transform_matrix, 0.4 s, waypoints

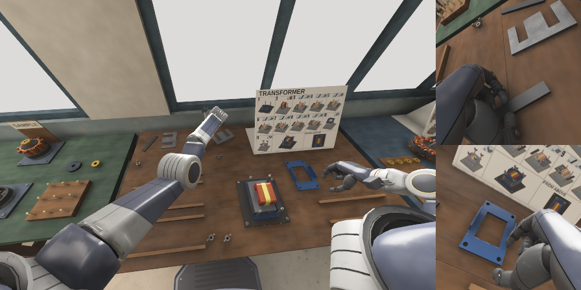R 310 -444 887, 1 18 -98, 100 -2 1, 24, tips 15 20 124, 15 74 125, 6 43 74, -10 41 66, -21 39 59. L 595 61 795, 7 3 -100, 24 -97 -2, 6, tips 18 -31 106, 18 -61 108, 7 -44 64, -10 -41 57, -21 -41 52. Base. Camera 109 -11 1385, 65 -7 -76, -10 -99 0
right matrix: 0.022 1.000 0.011 0.310 0.983 -0.024 0.182 -0.444 0.182 0.007 -0.983 0.887; gripper: 0.024; thumb: 0.015 0.020 0.124; index: 0.015 0.074 0.125; middle: 0.006 0.043 0.074; ring: -0.010 0.041 0.066; little: -0.021 0.039 0.059
left matrix: 0.969 0.240 0.065 0.595 0.238 -0.971 0.032 0.061 0.071 -0.016 -0.997 0.795; gripper: 0.006; thumb: 0.018 -0.031 0.106; index: 0.018 -0.061 0.108; middle: 0.007 -0.044 0.064; ring: -0.010 -0.041 0.057; little: -0.021 -0.041 0.052
base: 0.000 0.000 0.000

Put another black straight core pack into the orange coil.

right matrix: 0.022 1.000 0.010 0.310 0.983 -0.024 0.182 -0.444 0.182 0.006 -0.983 0.887; index: 0.014 0.073 0.125
left matrix: 0.969 0.240 0.064 0.595 0.238 -0.971 0.033 0.061 0.070 -0.017 -0.997 0.803; gripper: 0.000; thumb: 0.018 -0.035 0.105; index: 0.019 -0.056 0.105; middle: 0.007 -0.045 0.063; ring: -0.011 -0.042 0.057; little: -0.022 -0.042 0.051
